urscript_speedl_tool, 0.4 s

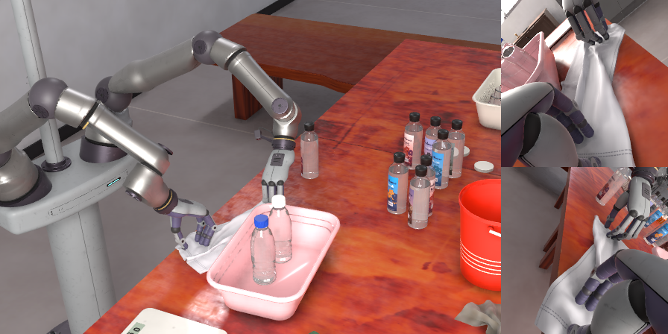R -211 1079 1526, 3 100 -6, 81 1 58, 27, tips 17 29 137, 24 72 137, 5 73 138, -14 74 134. L 11 1079 1686, 8 100 -4, 36 0 93, 26, tips 17 -30 136, 24 -72 137, 5 -73 137, -14 -75 134. Camera 1096, -3 49 87, 100 6 0

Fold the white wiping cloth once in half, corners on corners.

speedl(in_tool([-0.070, 0.022, 0.002, -0.03, 0.00, -0.28]), a=5) # right
rq_move(187) # right
set_thumb([0.000, 0.000, 0.000]) # right
set_index([0.000, 0.000, 0.000]) # right
set_middle([0.000, 0.000, 0.000]) # right
set_ring([0.000, 0.000, 0.000]) # right
speedl(in_tool([-0.059, -0.001, 0.005, 0.00, 0.00, 0.01]), a=5) # left
rq_move(185) # left
set_thumb([-0.002, 0.002, 0.002]) # left
set_index([-0.001, -0.006, 0.001]) # left
set_middle([0.000, 0.000, 0.000]) # left
set_ring([0.000, 0.000, 0.000]) # left
